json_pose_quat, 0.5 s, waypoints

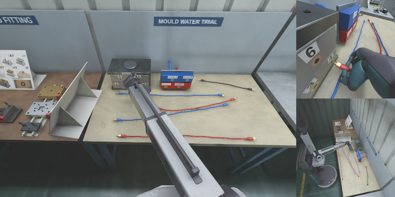R 799 224 37, 44 18 -88, 5 -98 -18, 0, tips 18 34 106, 19 59 103, 7 32 69, -8 29 64, -17 31 56. Base. Camera 33 174 822, 66 1 -75, 2 -100 0
{"arm": {"position": [0.799, 0.224, 0.037], "rotation": [0.094, -0.970, -0.003, -0.225], "gripper": 0.000, "thumb": [0.018, 0.034, 0.106], "index": [0.019, 0.059, 0.103], "middle": [0.007, 0.032, 0.069], "ring": [-0.008, 0.029, 0.064], "little": [-0.017, 0.031, 0.056]}, "base": [0.000, 0.000, 0.000]}

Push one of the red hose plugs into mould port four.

{"arm": {"position": [0.808, 0.225, 0.038], "rotation": [0.092, -0.972, 0.002, -0.217], "thumb": [0.022, 0.060, 0.086], "index": [0.024, 0.038, 0.086], "ring": [-0.008, 0.028, 0.063]}}
